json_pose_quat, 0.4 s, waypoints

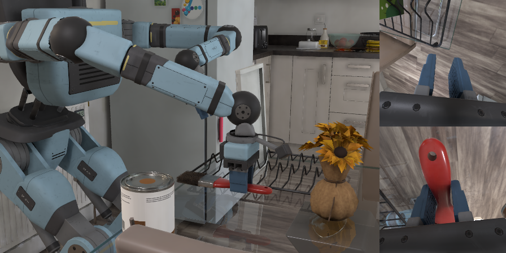R 783 -362 826, 0 0 -100, 1 -100 0, 26. L 537 18 897, 42 0 -91, -91 0 -42, 23. Camera 1114 -1322 1201, -42 88 -23, 90 43 0
{"right": {"position": [0.783, -0.362, 0.826], "rotation": [0.001, -1.000, -0.006, 0.000], "gripper": 0.026}, "left": {"position": [0.537, 0.018, 0.897], "rotation": [0.152, -0.689, 0.692, -0.153], "gripper": 0.023}}

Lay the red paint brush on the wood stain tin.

{"right": {"position": [0.767, -0.405, 0.913], "gripper": 0.000}}
